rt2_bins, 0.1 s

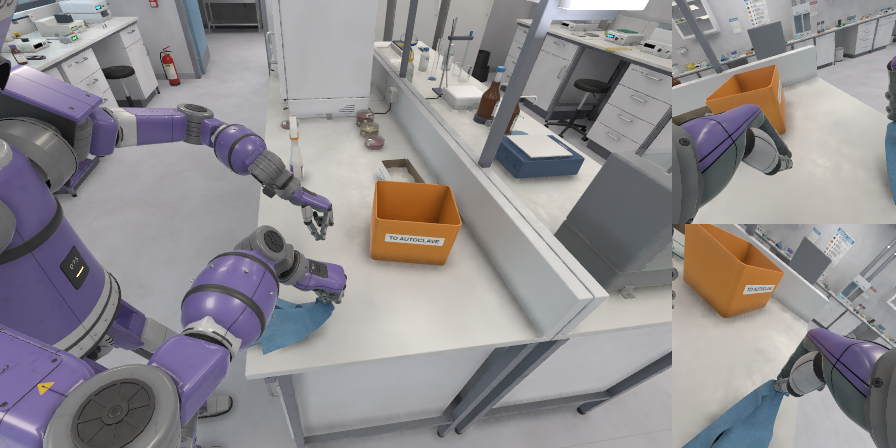R 521 -47 102, 9 0 -100, 100 0 9, 0, tips 15 39 125, 16 52 126, 6 45 63, -11 43 55. L 522 148 102, 9 -34 -93, -100 -3 -9, 0, tips 13 -38 125, 17 -50 125, 6 -44 71, -10 -40 63. Camera 474 -427 673, 11 73 -68, 99 -13 2

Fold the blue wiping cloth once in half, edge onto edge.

0 129 128 128 128 128 128 254 128 128 128 128 128 128 128 128 128 128 128 128 129 128 128 128 128 128 255 128 127 128 128 129 128 128 128 128 128 128 128
